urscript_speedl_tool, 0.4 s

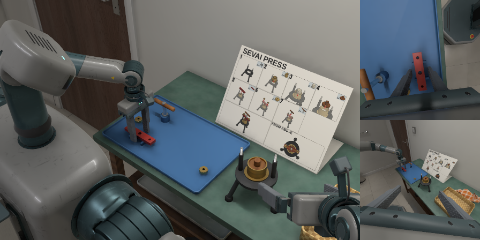R 203 712 613, -17 58 80, 98 16 9, 128. L -189 1102 1235, 0 100 0, -66 0 -75, 54. Base. Camera 1133, -3 65 76, 100 4 0

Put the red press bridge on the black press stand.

speedl(in_tool([0.000, 0.000, 0.000, 0.00, 0.00, 0.00]), a=5) # right
rq_move(0) # right
speedl(in_tool([-0.001, 0.001, 0.001, 0.02, 0.01, 0.00]), a=5) # left
rq_move(218) # left
set_base([0.000, 0.000, 0.000])
